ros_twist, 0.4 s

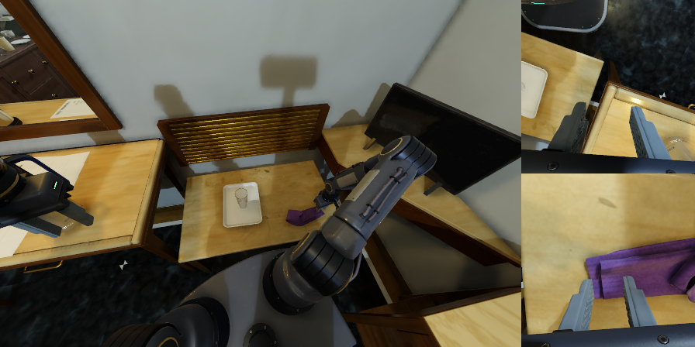R 285 -500 521, 0 0 -100, 7 100 1, 30. L 321 258 1022, 0 1 -100, 0 100 1, 46. Base. Head -25 52. Camera 39 -33 1361, 56 -26 -79, -42 -91 0

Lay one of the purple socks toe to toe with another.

right_twist: {linear: {x: 0.016, y: 0.008, z: -0.072}, angular: {x: -0.01, y: 0.01, z: 0.00}}
right_gripper: {position: 0.056}
left_twist: {linear: {x: 0.001, y: 0.000, z: 0.000}, angular: {x: 0.00, y: 0.00, z: 0.00}}
left_gripper: {position: 0.046}
cmd_vel: {linear: {x: 0.000, y: 0.000}, angular: {z: 0.000}}
head: {pan: 0.00, tilt: 0.00}
